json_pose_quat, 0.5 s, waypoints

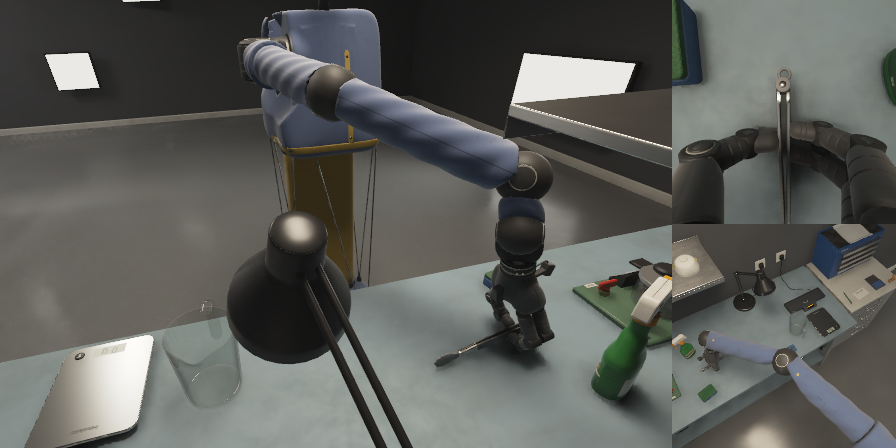R 1001 151 15, -1 21 -98, 100 4 -1, 8, tips 0 -16 158, 15 14 160, -15 16 159. Camera 1444 -351 603, -84 23 -49, 27 96 -3
{"arm": {"position": [1.001, 0.151, 0.015], "rotation": [0.079, -0.690, -0.716, -0.072], "gripper": 0.008, "thumb": [0.000, -0.016, 0.158], "index": [0.015, 0.014, 0.160], "middle": [-0.015, 0.016, 0.159]}}

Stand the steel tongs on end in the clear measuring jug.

{"arm": {"position": [0.994, 0.125, 0.106], "rotation": [0.086, -0.690, -0.714, -0.079], "gripper": 0.000, "thumb": [0.000, 0.001, 0.148], "index": [0.015, -0.005, 0.150], "middle": [-0.015, 0.005, 0.153]}}
